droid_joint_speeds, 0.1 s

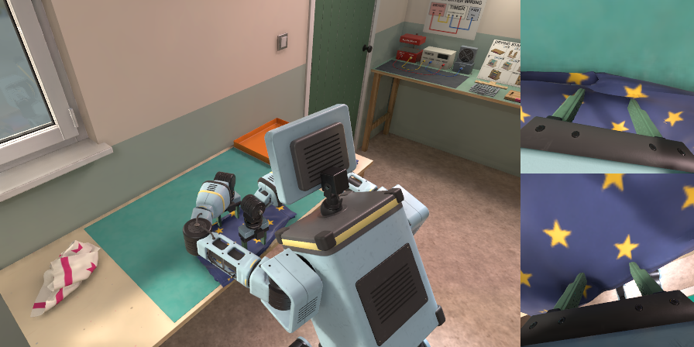R joints 138 -7 -101 90 -76 77 95, 413 119 25, 0 0 -100, -2 -100 0, 77. L joints 126 22 -91 77 91 -90 -127, 606 115 26, 0 0 -100, -3 -100 0, 78. Torso joints 288. Base. Camera -402 683 1091, 65 -48 -58, -61 -80 -2

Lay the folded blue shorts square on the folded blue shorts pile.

[0.00, 0.00, 0.00, -0.01, 0.00, 0.00, -0.01, 0.30, -0.01, 0.00, 0.00, 0.00, -0.01, 0.01, 0.00, 0.29, 0.000, 0.000, 0.000, 0.00]
